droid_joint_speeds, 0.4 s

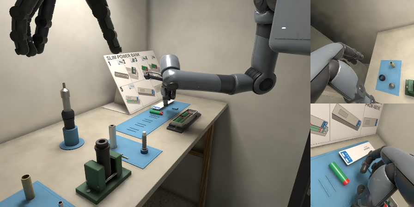R joints -14 11 -1 110 -28 -105 100, 351 -437 859, 0 -3 -100, -28 -96 3, 13, tips 17 26 108, 26 67 109, 6 44 75, -13 41 67. L joints 78 57 -60 97 -118 78 -123, 603 72 1142, 0 0 -100, -100 0 0, 96, tips 17 13 122, 29 -106 123, 6 -107 125, -18 -107 121. Torso joints 741. Base. Camera 529 403 1159, -14 -93 -33, -99 15 1

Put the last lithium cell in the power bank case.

[0.68, -0.16, 0.48, -0.76, 0.05, -0.36, 0.69, 0.86, 0.000, 0.000, 0.000, 0.000, 0.000, 0.000, 0.000, 0.000, 0.000, 0.000, 0.000, 0.000, 0.00, 0.00, 0.00, 0.00, 0.00, 0.01, 0.00, 0.00, 0.000, 0.000, 0.000, 0.000, 0.000, 0.000, 0.000, 0.000, 0.000, 0.000, 0.000, 0.000, -0.003, 0.000, 0.000, 0.000]
